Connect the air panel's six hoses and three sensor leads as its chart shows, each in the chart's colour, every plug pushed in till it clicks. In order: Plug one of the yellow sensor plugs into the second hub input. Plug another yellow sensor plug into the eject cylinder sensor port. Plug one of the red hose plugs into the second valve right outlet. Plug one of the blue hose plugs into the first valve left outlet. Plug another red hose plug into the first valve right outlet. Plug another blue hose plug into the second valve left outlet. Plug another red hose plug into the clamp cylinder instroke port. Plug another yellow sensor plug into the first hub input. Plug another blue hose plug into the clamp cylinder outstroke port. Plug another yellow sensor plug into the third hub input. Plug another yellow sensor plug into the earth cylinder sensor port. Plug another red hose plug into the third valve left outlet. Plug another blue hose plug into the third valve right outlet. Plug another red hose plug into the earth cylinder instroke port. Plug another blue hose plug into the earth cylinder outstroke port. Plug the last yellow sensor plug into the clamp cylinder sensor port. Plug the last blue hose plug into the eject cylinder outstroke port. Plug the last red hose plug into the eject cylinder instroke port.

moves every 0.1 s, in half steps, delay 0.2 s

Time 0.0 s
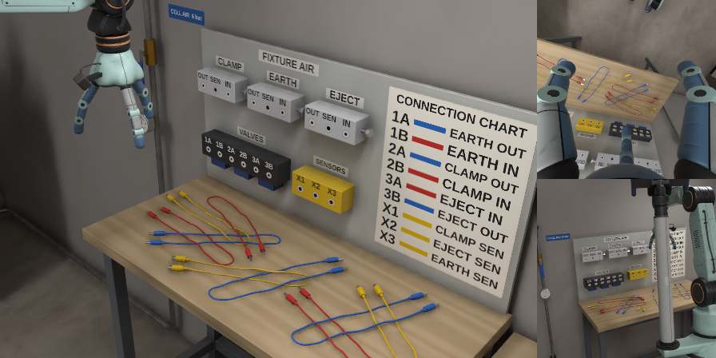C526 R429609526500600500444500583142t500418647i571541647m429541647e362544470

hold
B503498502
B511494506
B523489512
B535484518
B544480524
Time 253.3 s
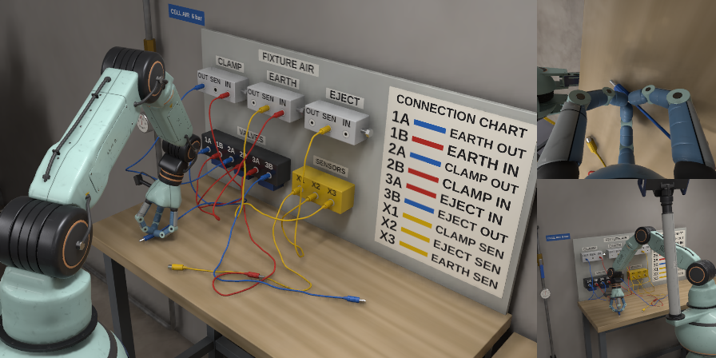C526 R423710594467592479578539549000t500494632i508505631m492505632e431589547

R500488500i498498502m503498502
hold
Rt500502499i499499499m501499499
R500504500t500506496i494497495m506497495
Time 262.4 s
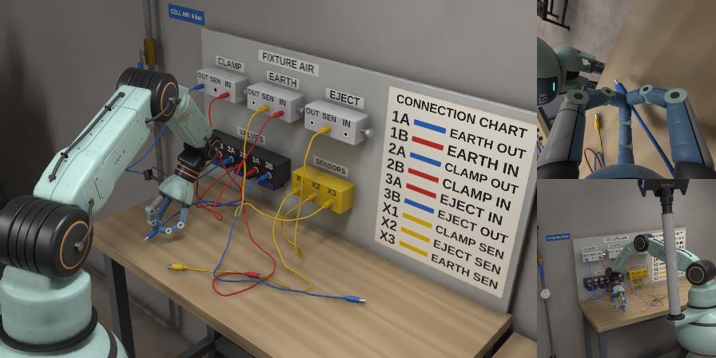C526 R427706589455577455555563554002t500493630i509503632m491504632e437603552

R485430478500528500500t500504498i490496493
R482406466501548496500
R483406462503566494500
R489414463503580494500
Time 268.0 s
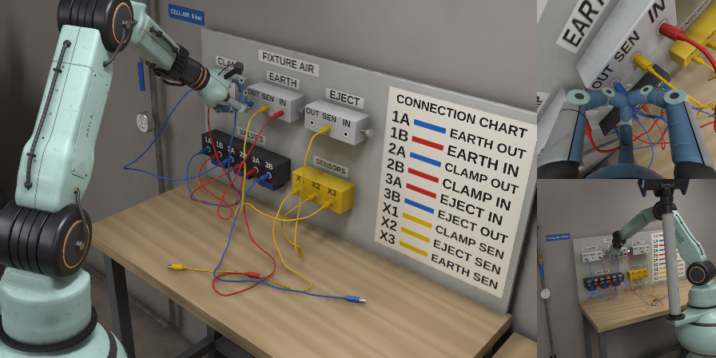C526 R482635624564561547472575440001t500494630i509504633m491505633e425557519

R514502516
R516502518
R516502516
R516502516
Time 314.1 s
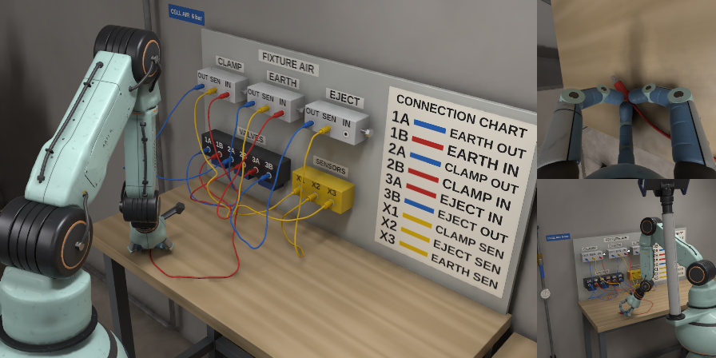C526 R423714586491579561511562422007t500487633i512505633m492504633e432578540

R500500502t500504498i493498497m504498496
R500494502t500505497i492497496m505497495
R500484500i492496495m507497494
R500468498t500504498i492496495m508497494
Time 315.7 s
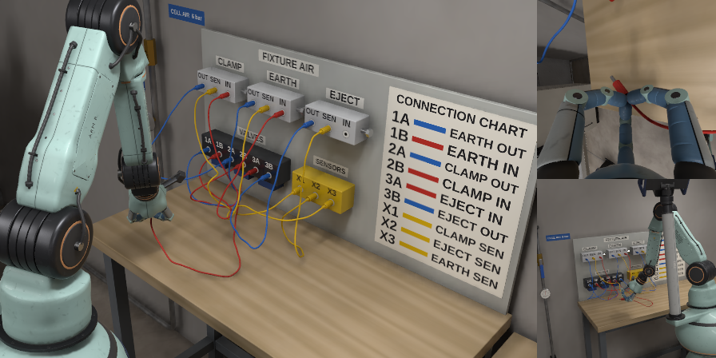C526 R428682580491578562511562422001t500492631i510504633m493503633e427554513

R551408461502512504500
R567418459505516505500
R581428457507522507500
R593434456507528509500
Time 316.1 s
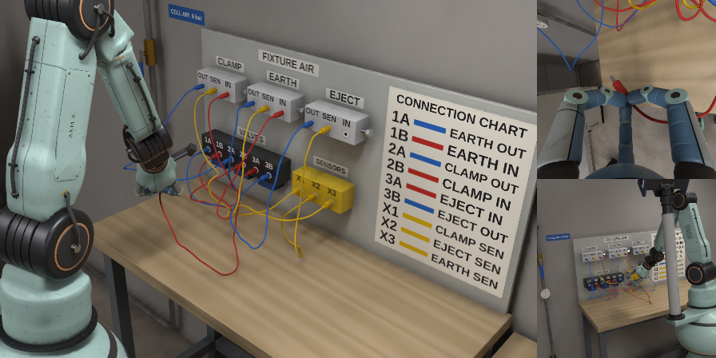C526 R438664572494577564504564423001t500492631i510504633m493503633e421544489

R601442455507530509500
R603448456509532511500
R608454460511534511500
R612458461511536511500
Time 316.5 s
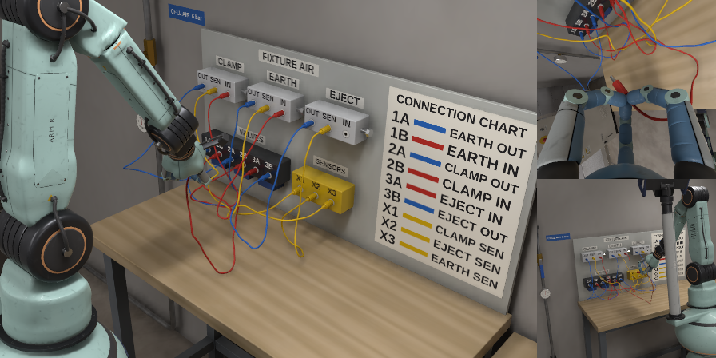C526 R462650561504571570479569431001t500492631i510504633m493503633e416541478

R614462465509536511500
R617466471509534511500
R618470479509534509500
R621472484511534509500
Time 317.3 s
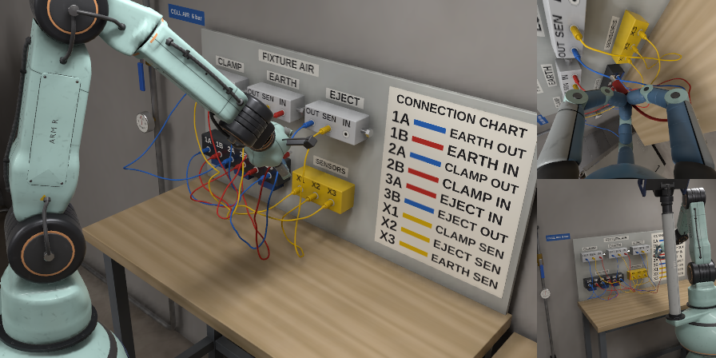C526 R509637554526564572444571458001t500492631i510504633m493503633e429544483

R573494547502508500500
R561498555
R554498556
R547498554
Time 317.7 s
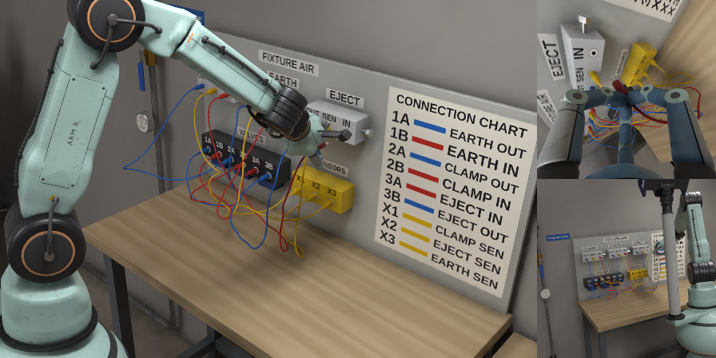C526 R526635563530563571440571463001t500492631i510504633m493503633e440549489

R529500535
R510500513
hold
hold
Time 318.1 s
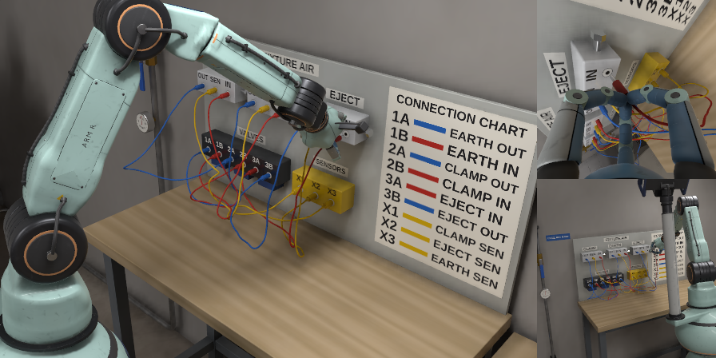C526 R533635570530563571440571463001t500492631i510504633m493503633e446552493

R504498501502502500500
R508496503500504500500
hold
R500498502
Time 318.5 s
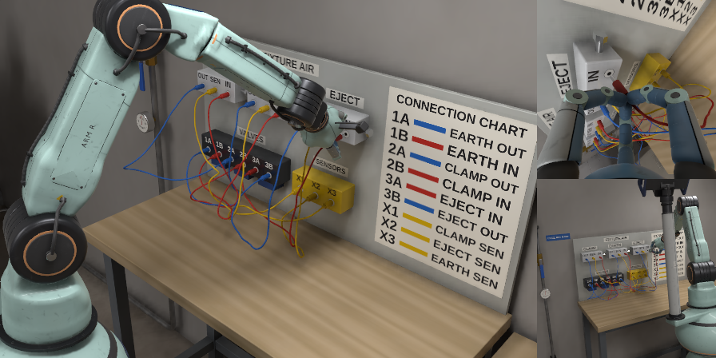C526 R533635570532563571440571464001t500492631i510504633m493503633e446552493

hold
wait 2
R502500502
R502502504
R503504508
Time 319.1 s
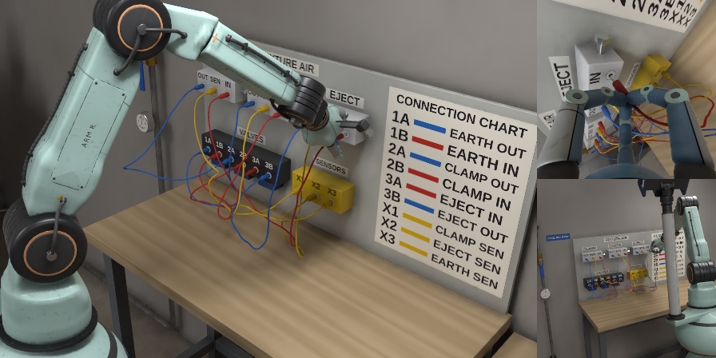C526 R533634571532563571440571464001t500492631i510504633m493503633e446552493

R501504510
R503502508
R504498503
R504498501
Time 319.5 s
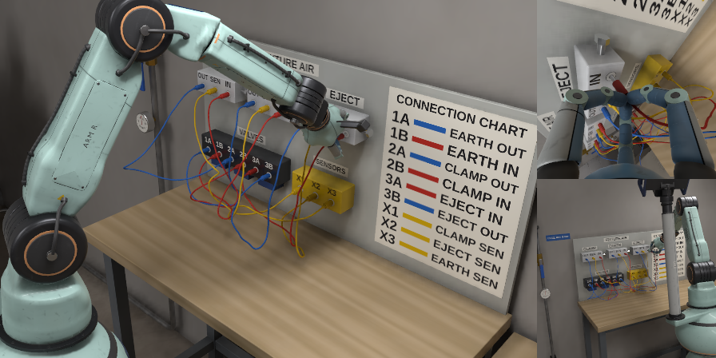C526 R534635572532563571440571464001t500492631i510504633m493503633e447553494

hold
hold
R498500496
R495500491t500504498
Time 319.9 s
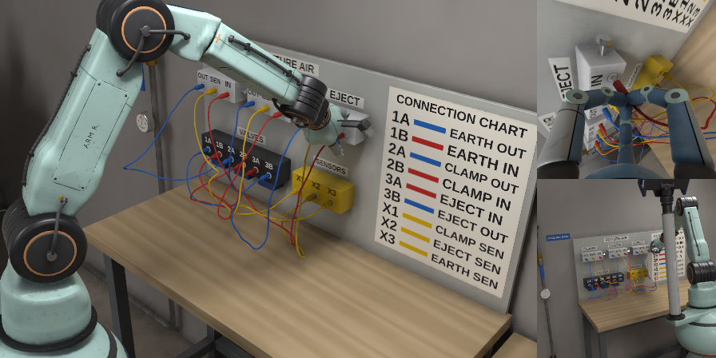C526 R534635573532563571440571464001t500492631i509504633m493503633e447553494

R493502493i490496493
hold
R499502504m511495492
R503504510
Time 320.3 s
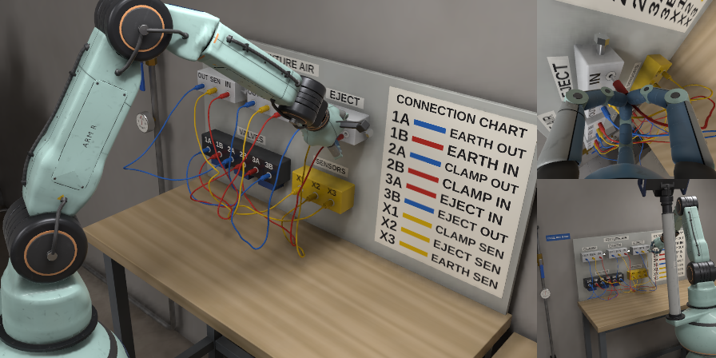C526 R533635571532563571440571464001t500492631i509504633m493503633e446552493

R505504509
R505500505
hold
R500500500
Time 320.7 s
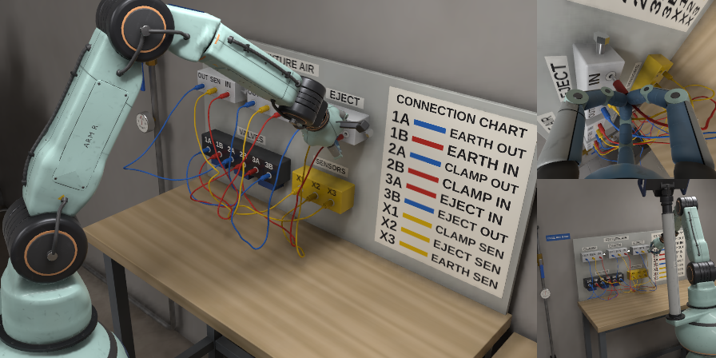C526 R534635573532563571440571464001t500492631i509504633m493503633e447553494

hold
hold
R498500498
R496498499
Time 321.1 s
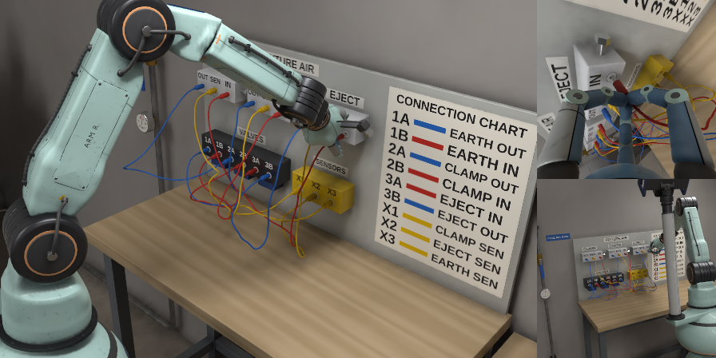C526 R534635573532563571440571464001t500492631i509504633m493503633e447553494

R498498500
R502500502
R504500503
R504500503
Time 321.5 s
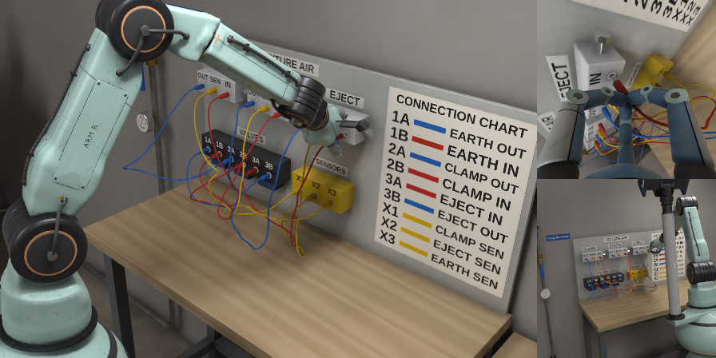C526 R534635573532563571440571464001t500492631i509504633m493503633e447553494

hold
R500500502
hold
hold
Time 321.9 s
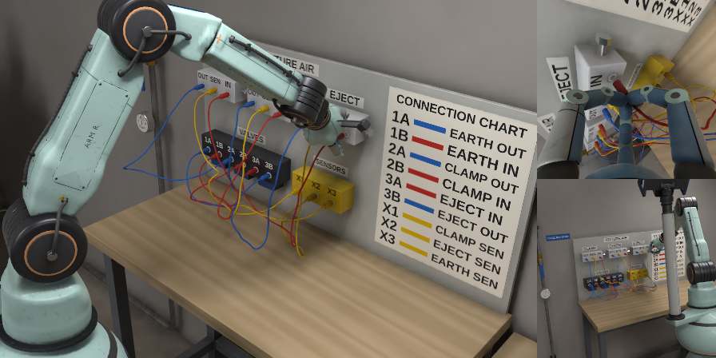C526 R534635574532563571440571464001t500492631i509504633m493503633e447553494

R504500501
R506500503
R509500507
R511500511
R514500512
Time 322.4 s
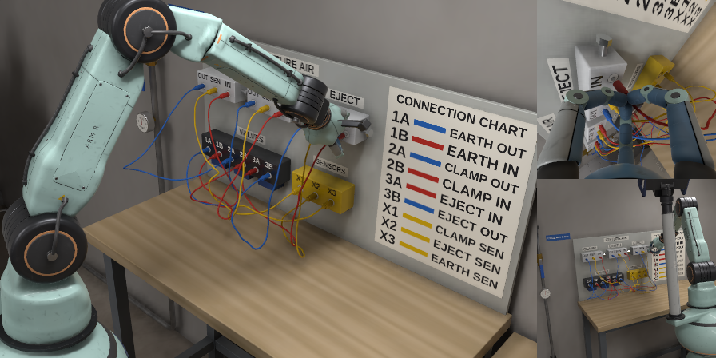C526 R535635574532563571440571464001t500492631i510504633m493503633e448554495

R514500514
R514500516
R516500518
R514502516
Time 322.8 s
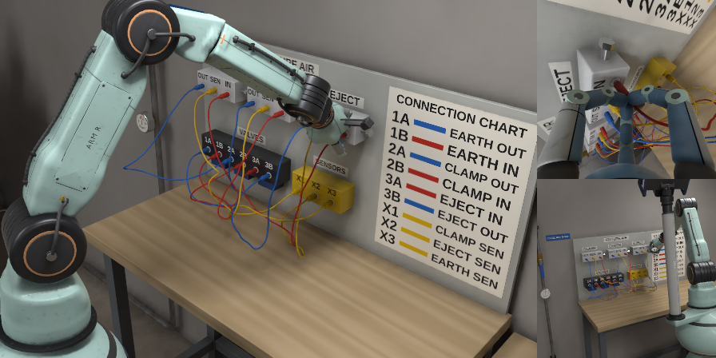C526 R537635576532563571440571464001t500493630i509505633m493504633e449555496

R514502514
hold
R512502513
R503502508
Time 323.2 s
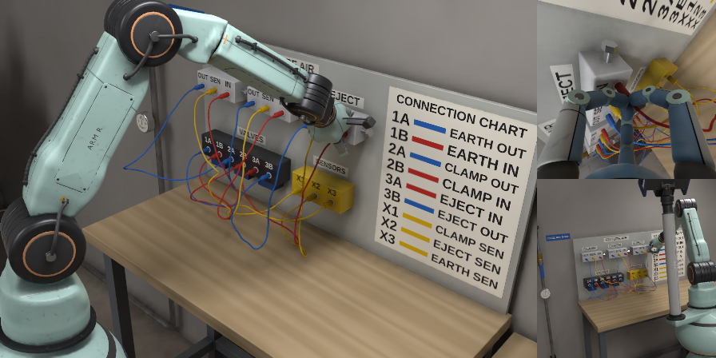C526 R537635576532563571440571464002t500494629i509507632m492506633e450555496

R496502499
R493500495
R491500493
hold
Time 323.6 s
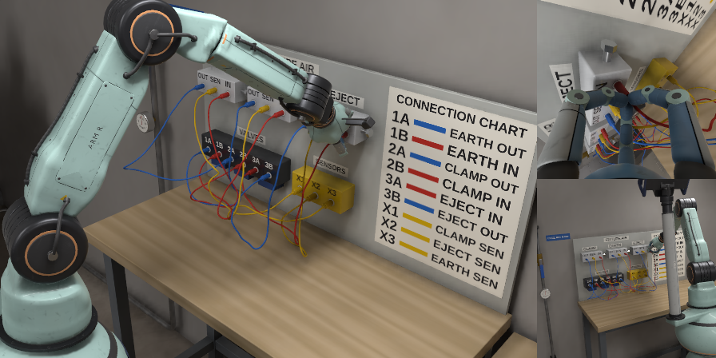C526 R537635575532563571440571464001t500493631i510504633m493503633e449554495

R496500497
Rt500505497
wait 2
Rt500501499i493498495m506498495
Rt500495501i501502498m498503498
Rt500490502i506505499m492506499
Rt500490502i507506500m491507500
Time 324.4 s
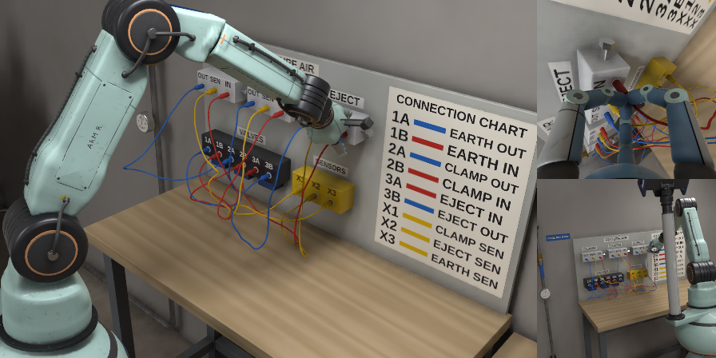C526 R536635575532563571440571464001t500491631i510503633m493503633e448554495

Ri506505501
hold
Rm499501500
R498496496
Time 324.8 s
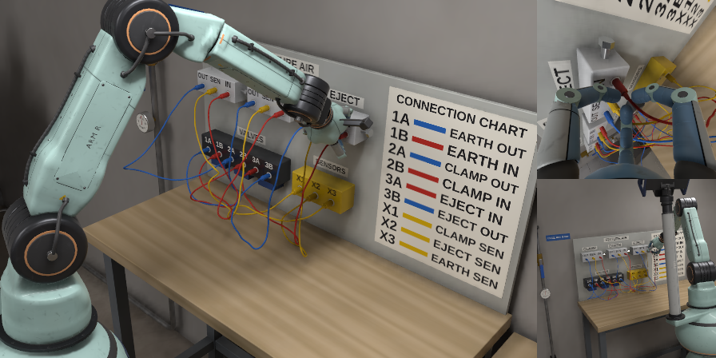C526 R536635575532563571440571464020t500482633i516509632m484509633e448554495

R485482476
R470468455
R458464443
R452472438t500494500i505503500m495503500
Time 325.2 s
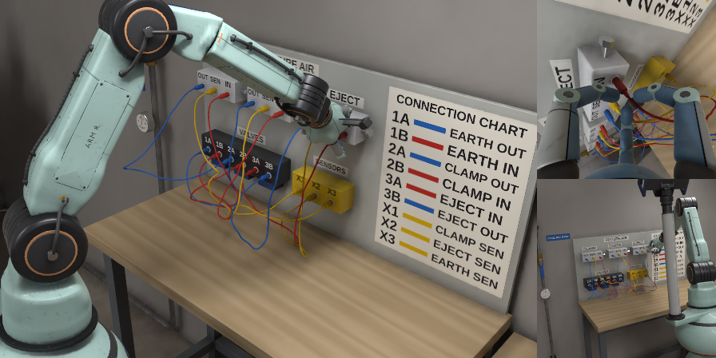C526 R534633571532563571440571464021t500481633i516509633m484509632e443551492

R447480432t500485502i515509505m484509505
R438488427t500481510i521512513m478512513
R434492424t500477513i518510512
R432494424i514508509m486508509
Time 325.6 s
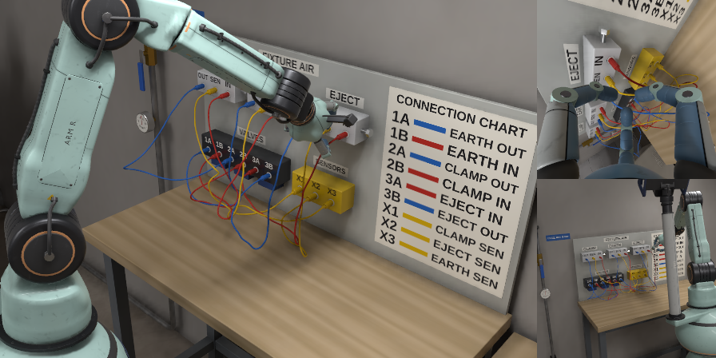C526 R521627555532562571440572464047t500469636i528516638m472516638e430544484

R430494424
R432494426t500497501
R458498453i502501500
R486502484t500498500
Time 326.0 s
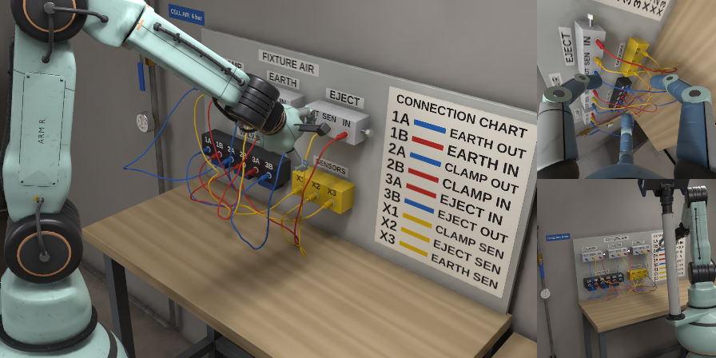C526 R508625541533562571440572465078t500453647i541524647m459524647e413541477

hold
Rt500499500
hold
hold
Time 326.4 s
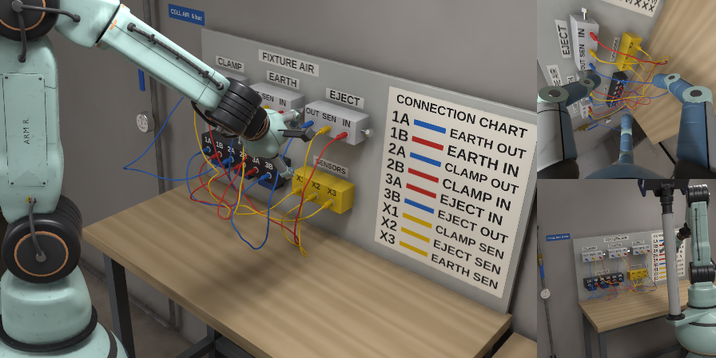C526 R505625537532563571440571464080t500451647i542524646m459524647e412541477

hold
hold
hold
hold
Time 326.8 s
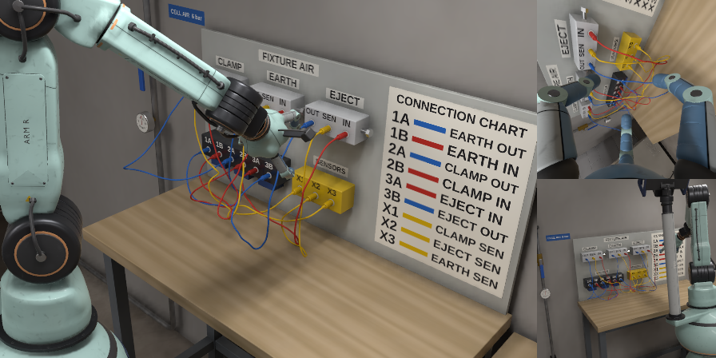C526 R504625537532563571440571464080t500452646i542524646m459524647e412541477

hold
hold
hold
hold
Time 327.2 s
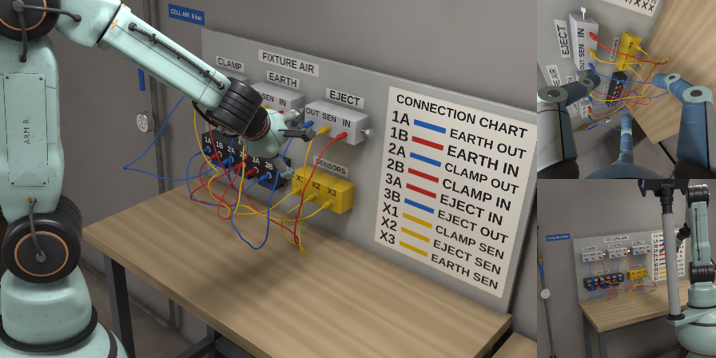C526 R504625537532563571440571464080t500452646i542524646m459524647e412541477

hold
hold
hold
hold
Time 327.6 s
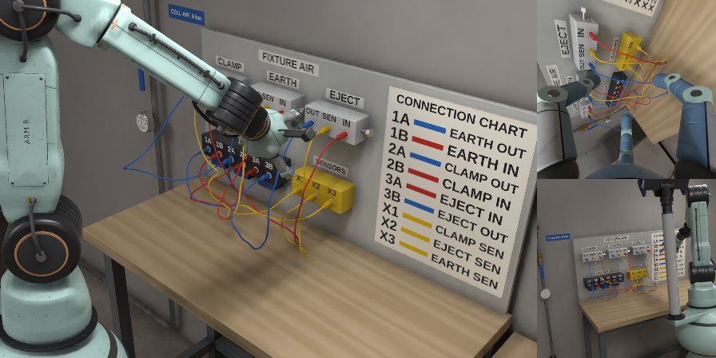C526 R504625537532563571440571464080t500452646i542524646m459524647e412541477

done
